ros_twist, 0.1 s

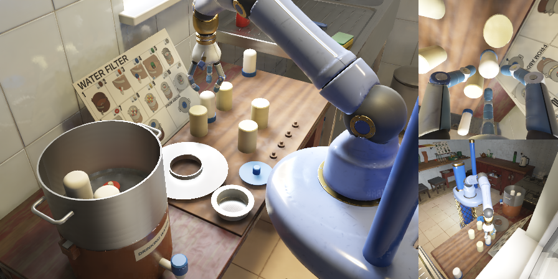R 631 -140 144, -1 0 -100, 100 8 -1, 53, tips 0 -34 147, 30 17 147, -30 17 146. Base. Camera -144 671 805, 54 -57 -62, -73 -68 -1

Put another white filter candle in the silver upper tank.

twist: {linear: {x: 0.003, y: 0.003, z: -0.054}, angular: {x: 0.00, y: 0.00, z: 0.00}}
gripper: {position: 0.053}
thumb: {thumb_x: 0.000, thumb_y: 0.000, thumb_z: 0.000}
index: {index_x: 0.000, index_y: 0.000, index_z: 0.000}
middle: {middle_x: 0.000, middle_y: 0.000, middle_z: 0.000}
cmd_vel: {linear: {x: 0.000, y: 0.000}, angular: {z: 0.00}}
